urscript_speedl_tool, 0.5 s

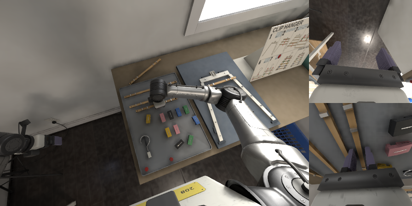R 15 619 236, 0 100 0, 33 0 -94, 26. L -518 590 13, 0 100 0, 95 0 31, 94. Base. Head -18 69. Camera 640, 0 93 36, 100 0 0

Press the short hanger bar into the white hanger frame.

speedl(in_tool([0.000, 0.000, 0.007, 0.01, 0.01, 0.00]), a=5) # right
rq_move(255) # right
speedl(in_tool([0.000, 0.000, 0.000, 0.00, 0.00, 0.00]), a=5) # left
rq_move(0) # left
set_base([0.000, 0.000, 0.000])
set_head([0.00, 0.00])
